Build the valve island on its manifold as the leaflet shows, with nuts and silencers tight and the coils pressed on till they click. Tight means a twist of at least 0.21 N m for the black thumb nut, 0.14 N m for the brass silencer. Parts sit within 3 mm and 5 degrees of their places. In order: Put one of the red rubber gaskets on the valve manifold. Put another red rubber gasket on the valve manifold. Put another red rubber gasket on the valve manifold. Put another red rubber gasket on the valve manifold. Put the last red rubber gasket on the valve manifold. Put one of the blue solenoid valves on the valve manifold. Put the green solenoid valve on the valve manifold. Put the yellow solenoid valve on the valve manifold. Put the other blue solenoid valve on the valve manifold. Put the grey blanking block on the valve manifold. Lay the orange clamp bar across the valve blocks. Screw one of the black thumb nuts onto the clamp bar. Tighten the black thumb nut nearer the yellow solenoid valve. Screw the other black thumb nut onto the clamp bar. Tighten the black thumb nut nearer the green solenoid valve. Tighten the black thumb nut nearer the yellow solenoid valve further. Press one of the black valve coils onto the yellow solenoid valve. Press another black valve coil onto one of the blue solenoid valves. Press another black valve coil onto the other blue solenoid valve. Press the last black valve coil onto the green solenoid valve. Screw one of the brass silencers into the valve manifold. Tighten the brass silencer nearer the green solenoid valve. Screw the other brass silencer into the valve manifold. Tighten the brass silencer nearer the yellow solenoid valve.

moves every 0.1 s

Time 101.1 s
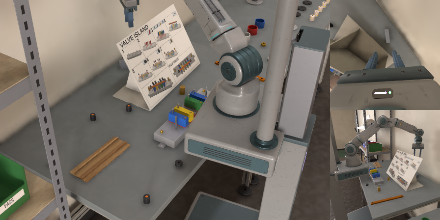C538 R462734696501600500467500594042e515649629

R503498499
Re498500497
hold
hold
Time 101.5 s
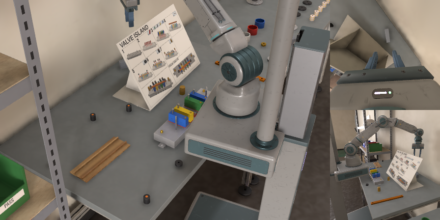C538 R463733695500600500467500594042e514649628

hold
R499512504500498500500
R496527508500496500500
R495539509500496500500
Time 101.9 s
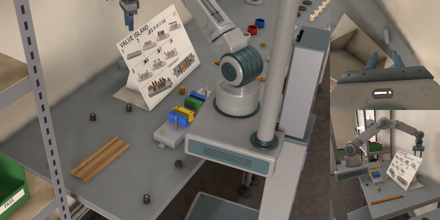C538 R462741698500600500463500593042e513652631

R496542508500496500500
R498545505
R499546503
R500545501
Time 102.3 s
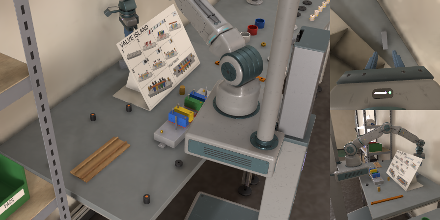C538 R461760699501600500461500592042e510663636

R500542500
R500535500
R500526500
R500515500
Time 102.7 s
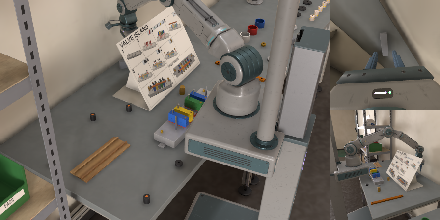C538 R461774699500600500461500592042e508671639

R500507500
R500502500
hold
hold
hold
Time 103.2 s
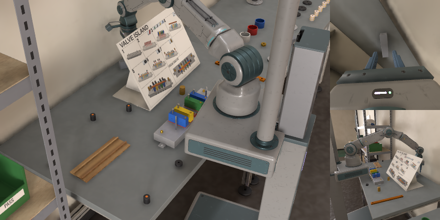C538 R461775699500600500461500592042e508672639

R500506500500499500500
R500512499
R500518500500499500500
R499519500
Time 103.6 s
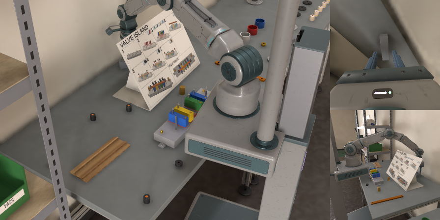C538 R461781699500600500460500591042e507675640

R500513500
R500506500
R500501500
hold
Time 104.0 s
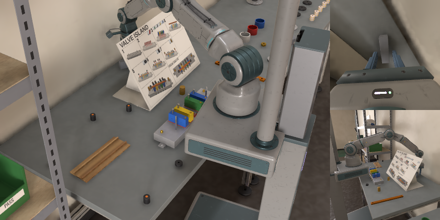C538 R461783699500600500460500591042e507677641

R500500500500500500460
R500499500500500500460
R500500500500500500472
hold
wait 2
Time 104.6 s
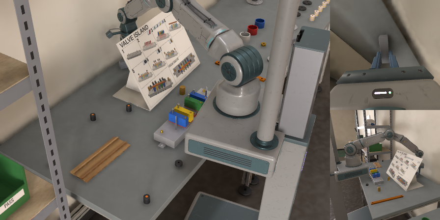C538 R461783699500600500460500591021e507677641

R500485500
R500469500
R501452499
R501445499
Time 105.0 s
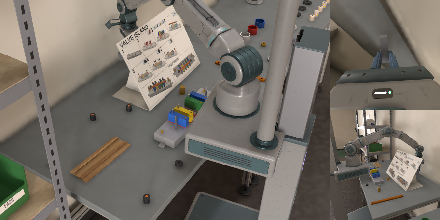C538 R461772699500600500459500591021e508670639

R501441499
R501440499
R501440499
R502441498
